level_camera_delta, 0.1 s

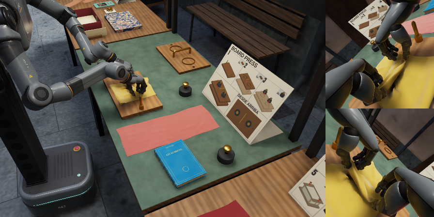R -145 841 1125, 5 100 5, 68 -7 73, 18, tips 17 29 124, 25 64 125, 6 64 125, -14 63 121. L -203 841 1220, 7 100 0, -100 7 -2, 6, tips 17 -36 123, 25 -58 124, 6 -59 124, -14 -58 121. Base. Camera 899, 0 65 76, 100 1 0

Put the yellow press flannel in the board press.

R500499500500500500504t500499500i500501500m500501500r500502500 L500499500500500500508t500503500i500498500m500498500r500497500 B500500500
